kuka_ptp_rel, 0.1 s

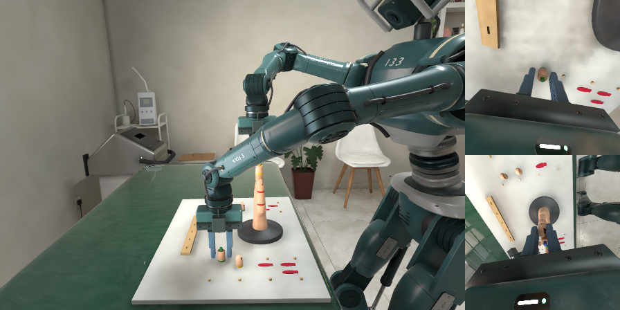R joints 110 16 -114 95 -71 71 -20, 445 -33 238, 0 1 -100, -100 -1 0, 17. L joints 84 18 -119 63 99 -59 -44, 549 145 39, 1 0 -100, -100 -3 -1, 30. Torso joints 430. Base. Camera 478 810 452, 5 -97 -24, -100 -4 -4

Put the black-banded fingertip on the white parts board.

R: PTP_REL {A1 0.14, A2 0.07, A3 0.07, A4 0.19, A5 0.05, A6 0.06, A7 0.11}
R: GRIP(9.4)
L: PTP_REL {A1 0.27, A2 0.16, A3 0.05, A4 0.39, A5 -0.04, A6 -0.16, A7 0.18}
